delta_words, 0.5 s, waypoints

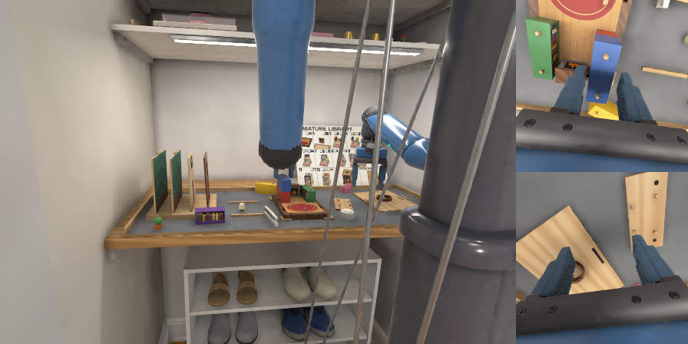R 381 236 903, 0 100 -1, -97 0 23, 75. L 93 212 913, 0 100 -1, -99 0 -13, 42. Base. Camera 328, 1 22 98, 100 -2 0

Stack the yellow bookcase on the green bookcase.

R right 0 tipaway 0 L left 7 up 12 away 17 cw 15 B500500500
